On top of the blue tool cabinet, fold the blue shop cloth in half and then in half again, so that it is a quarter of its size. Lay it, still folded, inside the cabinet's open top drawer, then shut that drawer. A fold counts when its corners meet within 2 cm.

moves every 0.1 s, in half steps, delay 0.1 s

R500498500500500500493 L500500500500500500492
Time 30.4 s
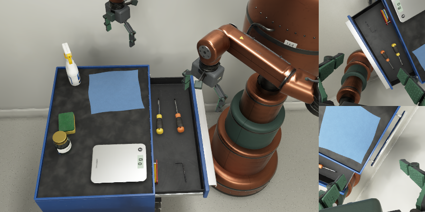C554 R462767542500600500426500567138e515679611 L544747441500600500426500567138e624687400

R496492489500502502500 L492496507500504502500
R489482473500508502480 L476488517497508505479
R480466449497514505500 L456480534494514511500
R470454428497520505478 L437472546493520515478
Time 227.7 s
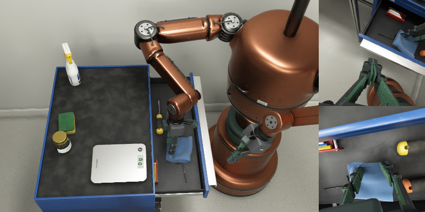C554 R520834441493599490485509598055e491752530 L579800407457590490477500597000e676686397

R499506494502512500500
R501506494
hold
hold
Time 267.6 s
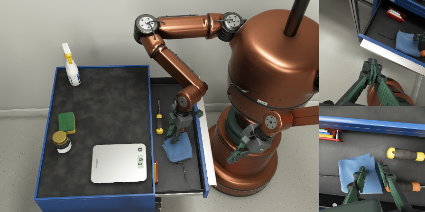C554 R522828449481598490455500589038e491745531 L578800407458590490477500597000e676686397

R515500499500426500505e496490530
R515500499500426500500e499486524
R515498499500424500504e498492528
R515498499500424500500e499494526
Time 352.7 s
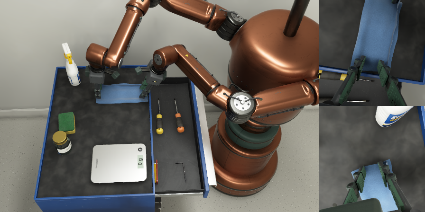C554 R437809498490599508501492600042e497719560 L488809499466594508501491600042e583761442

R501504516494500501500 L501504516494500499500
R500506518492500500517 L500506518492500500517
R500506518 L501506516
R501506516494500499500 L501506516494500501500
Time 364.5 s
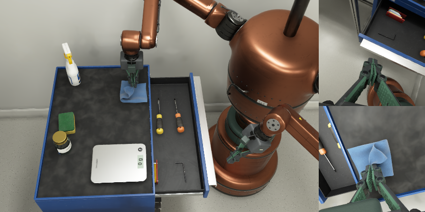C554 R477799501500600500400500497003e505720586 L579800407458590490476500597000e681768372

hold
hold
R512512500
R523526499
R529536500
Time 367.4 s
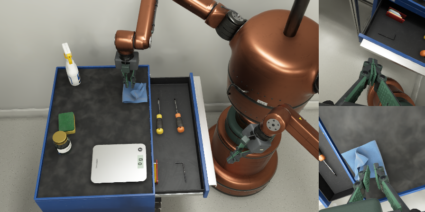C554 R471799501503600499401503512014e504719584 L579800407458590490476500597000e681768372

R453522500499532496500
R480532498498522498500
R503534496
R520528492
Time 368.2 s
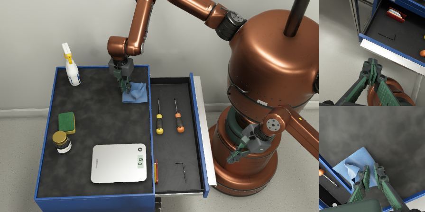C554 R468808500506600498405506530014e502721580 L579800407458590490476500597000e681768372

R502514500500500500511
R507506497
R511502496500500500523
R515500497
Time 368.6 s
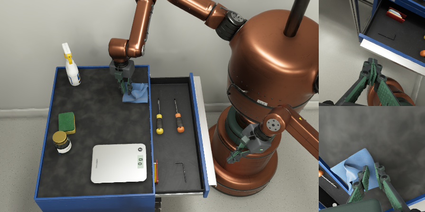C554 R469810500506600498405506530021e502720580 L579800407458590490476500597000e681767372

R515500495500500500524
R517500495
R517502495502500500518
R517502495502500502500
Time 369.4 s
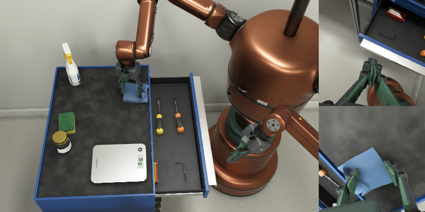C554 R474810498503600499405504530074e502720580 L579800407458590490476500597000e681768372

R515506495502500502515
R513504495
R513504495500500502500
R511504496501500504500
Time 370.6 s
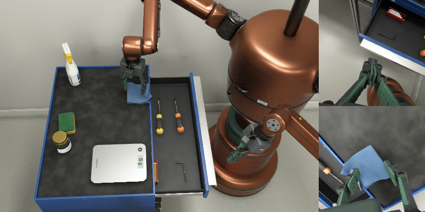C554 R478801497499600500405500530066e503719582 L579800407458590490476500597000e681767372

hold
hold
hold
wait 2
R498500502500528500500
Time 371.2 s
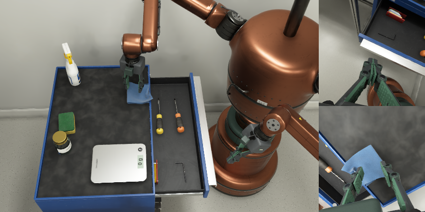C554 R478799497500600500405500530050e503718582 L579800407458590490476500597000e681768372

R493502503500558500496e501494496
R491504502500580500500
R491506502500586500494
R491506502500588500500
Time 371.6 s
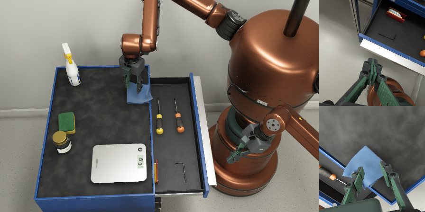C554 R477800497500600500416500554046e504718581 L579800407458590490476500597000e681768372

R491506502500588500500
R491506502500588500500
R494506501500586500497e501494496
R494508501500576500500
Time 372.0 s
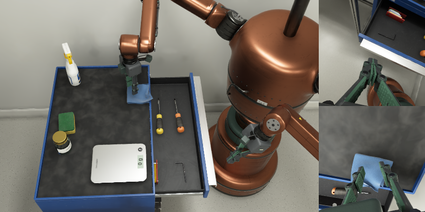C554 R475801497500600500454500589043e503718581 L579800407458590490476500597000e681768372

R494510501500562500500
R495520503500538500500
R498532502500518500500
R500536502
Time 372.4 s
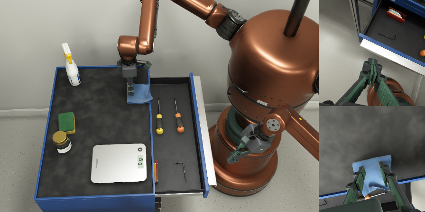C554 R474803498500600500492500600040e503718580 L579800407458590490476500597000e681768372

R500532500
R500524500
R500520500
hold
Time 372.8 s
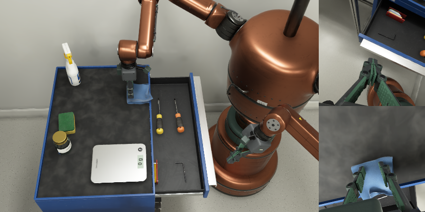C554 R474808498500600501494499600040e502719579 L579800407458590490476500597000e681768372

hold
R498504502
R494504501
R488504500
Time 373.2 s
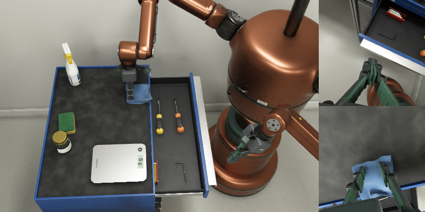C554 R474810498500600500494500600040e502719579 L579800407458590490476500597000e681768372

R484504501
R480504500
R477504501
R477504501
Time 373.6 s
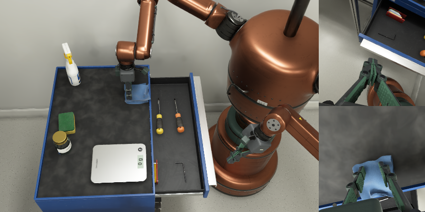C554 R471810497500600500494500600040e502719578 L579800407458590490476500597000e681768372

R480504500
R485504501
hold
hold
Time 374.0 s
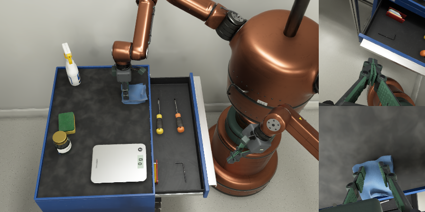C554 R468810497500600500494500600040e501719577 L579800407458590490476500597000e681768372

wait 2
R496504501
R490504500
R482504500
R475504501
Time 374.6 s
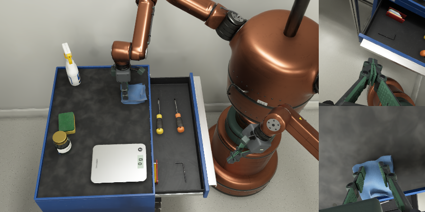C554 R467810497500600500494500600040e501719577 L579800407458590490476500597000e681768372

R469504500
R467504501
R467504501
R469504500
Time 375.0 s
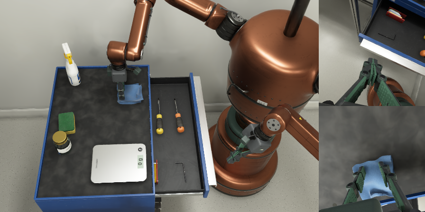C554 R463810497500600500494500600040e500720575 L579800407458590490476500597000e681768372

R475504501e497494485
R482504500e500494492
hold
R496500501
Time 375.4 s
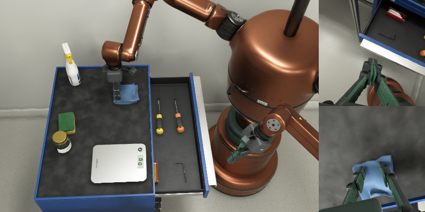C554 R458810497501600500494500600040e500719572 L579800407458590490476500597000e681767372

R498488502
R498474500500496500495
R500466500500472500500
R502466500500442500490
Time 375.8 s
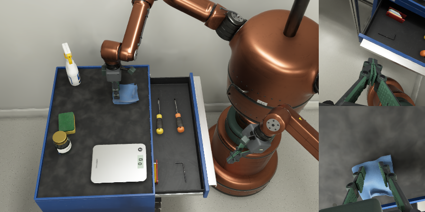C554 R458808497500600500494500600040e500719572 L578800407458590490476500597000e681768372

R506474501500422500491
R508480502500414500486
R514486503500412500500e504496509
R520492504500412500491
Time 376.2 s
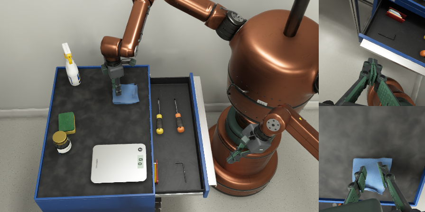C554 R458803497500600500456500590030e500719574 L578800407458590490477500597000e681768372

R523496507500412500500
R525500507500412500488
R527500508500412500500
R527500508500412500495
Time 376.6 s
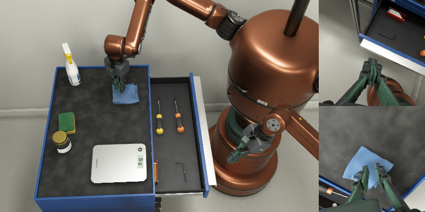C554 R462802498500600500417500555018e501719577 L579800407458590490476500597000e681767372

R527500506500414500500
R525502505502420500500e506498511
R516500503500444500500
hold
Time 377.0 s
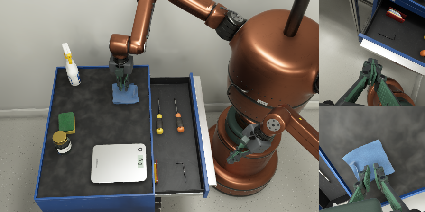C554 R466803499499600500400499507012e502720580 L579800407458590490477500597000e681767372

hold
R502500500
hold
hold
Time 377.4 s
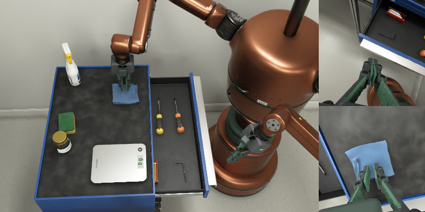C554 R467803499500600500400500494012e502719580 L579800407458590490477500597000e681767372

hold
R495508495501500494500
R488516487500500490500
R483522482501500486500
R483522482501500486500
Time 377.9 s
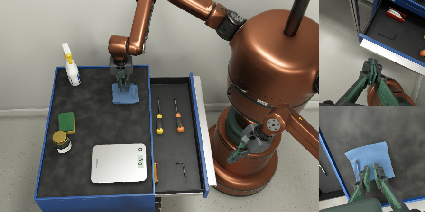C554 R466804498503600500400503494012e502719578 L579800407458590490476500597000e681767372

R490522490
R495522495
R500520500
R500514500
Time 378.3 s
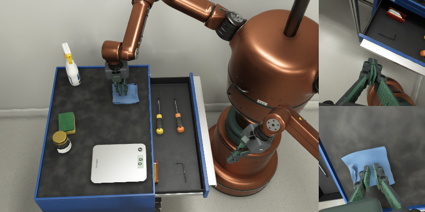C554 R464808496509600501401509494012e499720573 L579800407458590490476500597000e681767372

R500508500
R500504500
hold
hold
R502504500500502500500
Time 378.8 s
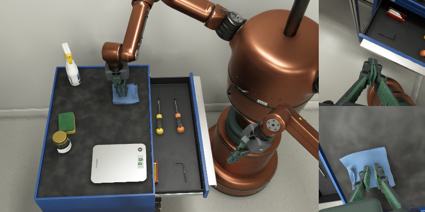C554 R464810496508600501401509494012e499721572 L579800407458590490476500597000e681767372

R502508500
hold
R502508502500500498512
R506506501
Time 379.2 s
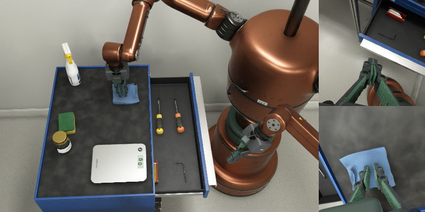C554 R464810496508600501400508495012e499721573 L579800407458590490476500597000e681767372

R512506502500500498523
R516506501500500500500
R518506502500500502522
R518508502500500502500
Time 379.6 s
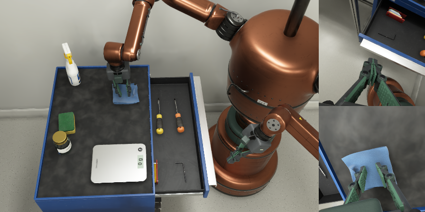C554 R466810496508600501400508495037e499721573 L579800407458590490476500597000e681767372

R518508502499500504513
R520508502499500504500
R520508502501500506512
R518510502
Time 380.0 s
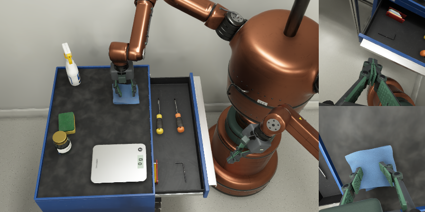C554 R469810496504600500400504495057e500721576 L579800407458590490477500597000e681767372

R516510501501500504507
R514510501499500504500
R512510502499500504500
R510512502499500504500
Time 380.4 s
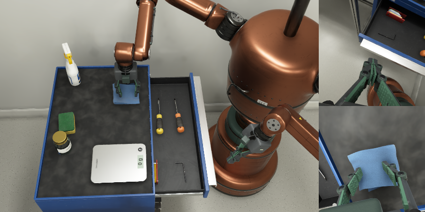C554 R471810496501600500400501495068e501721577 L579800407458590490477500597000e681767372

R508512502501500504500
hold
hold
hold
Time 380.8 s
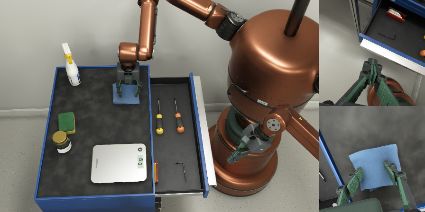C554 R472811496497600500400497495068e501721579 L579800407458590490476500597000e681767372

hold
R500504502
R500494502
R500482502499500496500
R502472502499500494490
